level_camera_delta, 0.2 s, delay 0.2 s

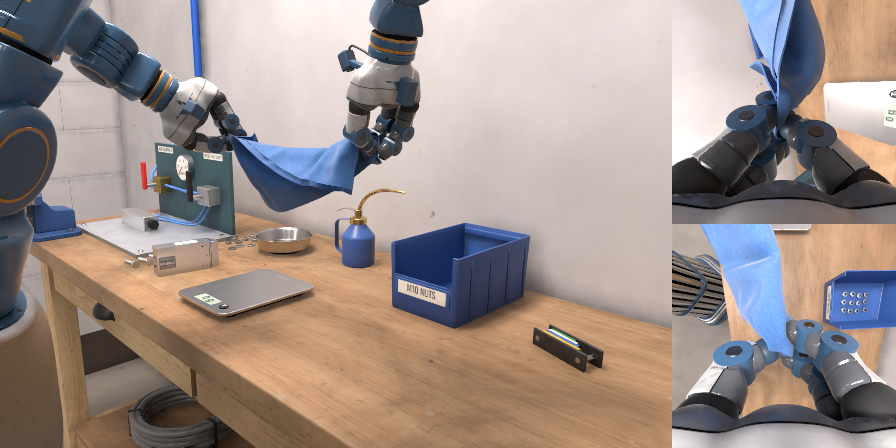R 52 63 764, -15 94 30, 79 -7 61, 0, tips 0 -8 112, 16 8 114, -16 8 114. L -166 69 892, 73 58 37, -51 82 -28, 0, tips 0 2 114, 21 -4 118, -21 0 116. Camera 385, 0 23 97, 100 0 0

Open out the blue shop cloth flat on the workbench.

R501501501501500500500t500504498i499496497m501497498 L500497501502500500501t500487489i494512492m507508495
